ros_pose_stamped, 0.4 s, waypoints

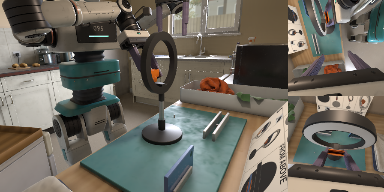R 465 1 1049, 49 7 -87, 14 -99 0, 59. L 409 184 1194, 0 0 -100, -99 -15 0, 100. Base. Camera 874 -452 1161, -68 67 -29, 71 70 -4
right_pose: {position: {x: 0.4651, y: 0.0014, z: 1.0488}, orientation: {x: -0.963, y: -0.070, z: -0.258, w: 0.020}}
right_gripper: {position: 0.0594}
left_pose: {position: {x: 0.4093, y: 0.1840, z: 1.1942}, orientation: {x: 0.757, y: -0.653, z: 0.001, w: 0.000}}
left_gripper: {position: 0.0997}
base: {forward: 0.0000, left: 0.0000, turn_left: 0.000}

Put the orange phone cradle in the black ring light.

right_pose: {position: {x: 0.4651, y: 0.0014, z: 1.0478}, orientation: {x: -0.963, y: -0.069, z: -0.259, w: 0.019}}
right_gripper: {position: 0.0804}
left_pose: {position: {x: 0.4093, y: 0.1840, z: 1.1940}, orientation: {x: 0.758, y: -0.653, z: 0.000, w: 0.001}}
